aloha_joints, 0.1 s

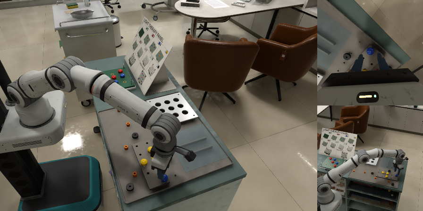R joints 43 53 52 0 75 -7, 580 -484 71, 0 0 -100, -59 -81 0, 42. Torso joints 455. Base. Camera 452 -918 781, 18 73 -66, 97 -22 1
[0.751, 0.930, 0.903, 0.003, 1.311, -0.123, 0.38, 0.455, 0.000, 0.000, 0.000]

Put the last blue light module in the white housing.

[0.751, 0.934, 0.904, 0.003, 1.304, -0.123, 0.38, 0.455, 0.000, 0.000, 0.000]
